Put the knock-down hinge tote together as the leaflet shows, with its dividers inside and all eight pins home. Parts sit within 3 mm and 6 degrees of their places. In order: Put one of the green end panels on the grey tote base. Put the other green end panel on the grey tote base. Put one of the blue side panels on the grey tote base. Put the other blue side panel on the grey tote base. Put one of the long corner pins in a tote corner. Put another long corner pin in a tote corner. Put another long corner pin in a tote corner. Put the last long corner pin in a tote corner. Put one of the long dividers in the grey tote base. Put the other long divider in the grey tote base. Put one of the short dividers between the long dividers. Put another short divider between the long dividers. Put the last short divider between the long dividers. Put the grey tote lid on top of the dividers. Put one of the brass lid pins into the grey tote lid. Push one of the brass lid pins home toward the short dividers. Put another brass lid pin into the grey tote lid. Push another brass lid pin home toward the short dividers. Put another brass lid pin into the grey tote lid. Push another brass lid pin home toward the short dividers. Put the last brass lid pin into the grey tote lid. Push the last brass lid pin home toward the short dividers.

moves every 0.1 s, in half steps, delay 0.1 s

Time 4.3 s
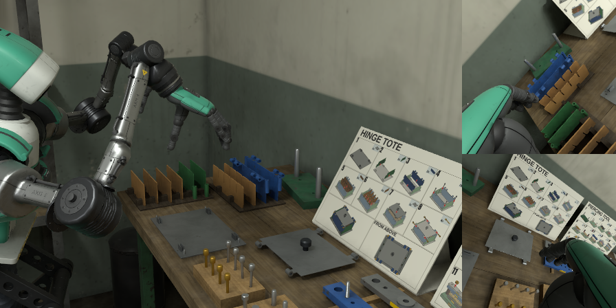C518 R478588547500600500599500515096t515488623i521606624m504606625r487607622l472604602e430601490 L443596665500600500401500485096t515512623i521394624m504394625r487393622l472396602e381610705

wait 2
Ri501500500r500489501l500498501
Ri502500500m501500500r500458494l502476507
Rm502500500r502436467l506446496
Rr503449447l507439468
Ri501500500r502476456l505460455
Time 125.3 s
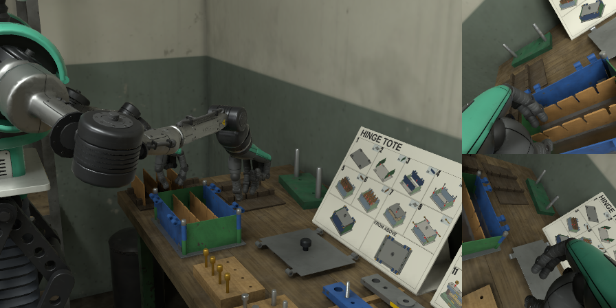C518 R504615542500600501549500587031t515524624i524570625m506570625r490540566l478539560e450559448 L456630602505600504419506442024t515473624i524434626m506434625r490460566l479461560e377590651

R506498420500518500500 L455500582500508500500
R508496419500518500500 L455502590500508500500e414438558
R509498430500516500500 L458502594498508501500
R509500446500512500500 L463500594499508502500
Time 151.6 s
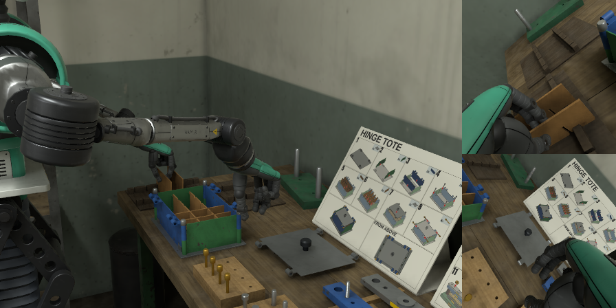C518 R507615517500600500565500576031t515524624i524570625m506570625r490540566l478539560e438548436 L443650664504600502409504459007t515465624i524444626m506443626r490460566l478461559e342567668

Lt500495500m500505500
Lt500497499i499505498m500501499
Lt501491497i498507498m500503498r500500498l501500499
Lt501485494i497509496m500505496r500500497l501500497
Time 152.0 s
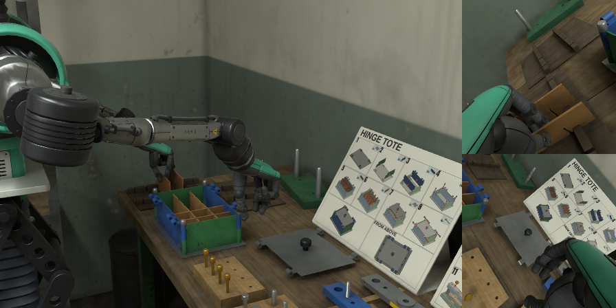C518 R507615517500600500565500576031t515524624i524570625m506570625r490540566l478539560e438548436 L443650664504600502409505459000t515463625i524449626m506447625r490460566l478461559e342567668

L500496500t502482493i497510496m500506496
L500472500i497511496m499507497r500500497
L500442500r500500497l500500498
L500416500l500500498
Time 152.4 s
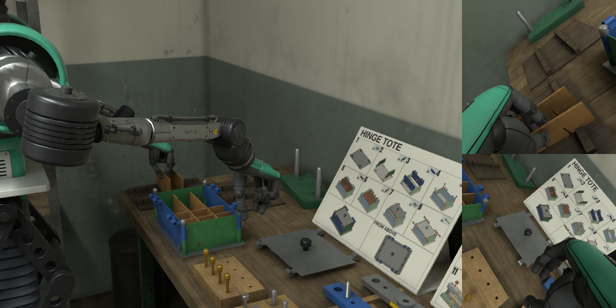C518 R507615518500600500565500576031t515524624i524570625m506570625r490540566l478539560e438548436 L443646664504600502409505458000t515461624i525449626m506448625r490460562l479461557e342566668

L501402498500502500500r500500497l500500498
L507406486500510500500i497508497l501499498
L515422471500518500500r500499497l501499498
L521456455500528500500
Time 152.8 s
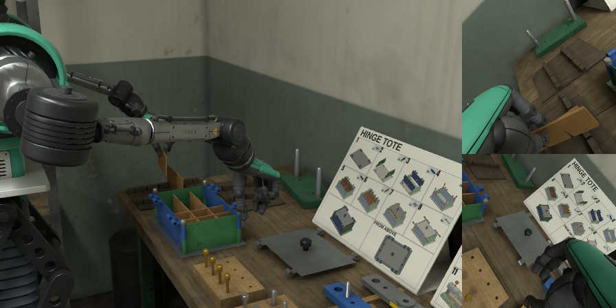C518 R507615517500600500565500576031t515524624i524570625m506570625r490540566l478539560e438548436 L444627662504600503407505463000t514462624i524450626m506448625r490460559l479460554e338558670

L526484442499534498500m500508496l500500498
L529500437498538499500
L529502437498538499500r499499499l499499499
L529500437500538500500
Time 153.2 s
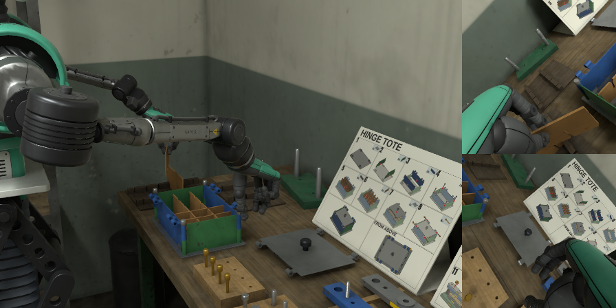C518 R507615517500600500565500576031t515524624i524570625m506570625r490540566l478539560e438548436 L449624650505600501401506487000t514462624i524450626m506448625r490459557l479460552e341559670

L529498437499538498500
L527498437499538498500r500499499l500499499
L528500439499538498500e539514498
L528502439500538500500
